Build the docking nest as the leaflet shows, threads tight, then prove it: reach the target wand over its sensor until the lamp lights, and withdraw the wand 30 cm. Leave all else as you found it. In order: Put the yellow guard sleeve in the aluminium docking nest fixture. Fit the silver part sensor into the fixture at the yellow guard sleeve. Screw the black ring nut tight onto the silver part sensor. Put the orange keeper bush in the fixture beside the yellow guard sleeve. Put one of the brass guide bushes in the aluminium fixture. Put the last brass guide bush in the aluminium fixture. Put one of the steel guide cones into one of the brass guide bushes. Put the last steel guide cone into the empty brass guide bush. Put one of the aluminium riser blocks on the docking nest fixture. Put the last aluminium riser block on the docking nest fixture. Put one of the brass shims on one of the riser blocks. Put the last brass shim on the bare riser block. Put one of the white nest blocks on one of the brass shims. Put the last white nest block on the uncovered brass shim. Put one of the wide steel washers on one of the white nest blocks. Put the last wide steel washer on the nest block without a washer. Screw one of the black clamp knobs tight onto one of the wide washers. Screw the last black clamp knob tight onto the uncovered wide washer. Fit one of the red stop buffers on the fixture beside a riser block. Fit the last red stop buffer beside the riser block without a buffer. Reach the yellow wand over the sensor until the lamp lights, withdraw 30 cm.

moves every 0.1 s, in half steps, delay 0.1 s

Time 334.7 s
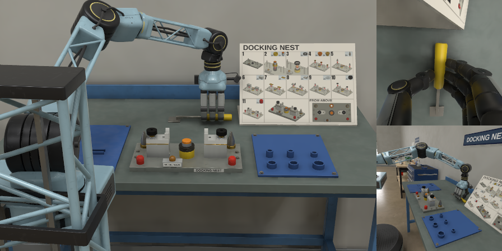C524 R525684691501600500496500400018t500479674i530520678m500520678r470520678e436585621

R500482500e496496499
R498460496501496501500e494482495
R494432486500486500500
R488414471500474500500
R479412452499454499500
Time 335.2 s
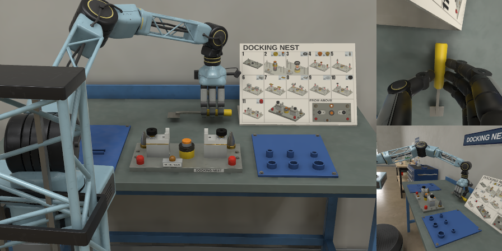C524 R524677689501600501500501400018t500479674i530520678m500520678r470520678e434582620

R472422435499438499500
R466440424499426499500e451408456
R465452418499420499500
R464468414497416497500
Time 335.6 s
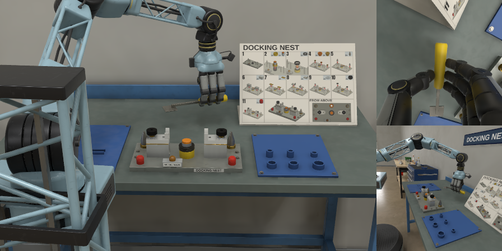C524 R519662678501600501538501408018t500479674i530520678m500520678r470520678e427564612

R462476413496414496500
R461486414494416498500
R462490416494418498500e479426439
R467498425496428499500e487440446
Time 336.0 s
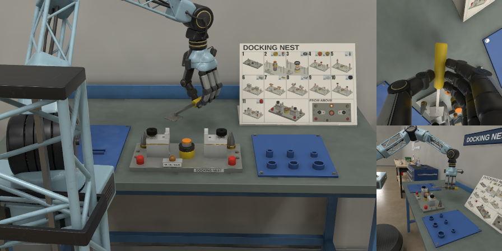C524 R512657661503600501583498444018t500479674i530520678m500520678r470520678e420545600

R472504438496440499500
R481512459496460499500
R490518478497478500500
R497514492
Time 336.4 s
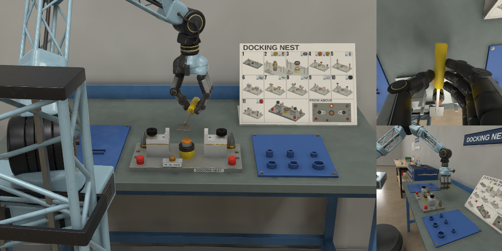C524 R506658648504600501599496484018t500479674i530520678m500520678r470520678e418535591

R500504497500498500500
hold
hold
hold
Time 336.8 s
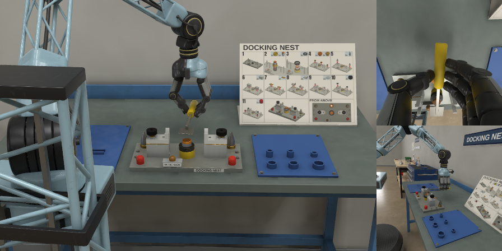C524 R506660647504600501599496488018t500479674i530520678m500520678r470520678e419534590

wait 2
R500502500t500526489i500484494m500484494
R500506500
R500508500
R500508500
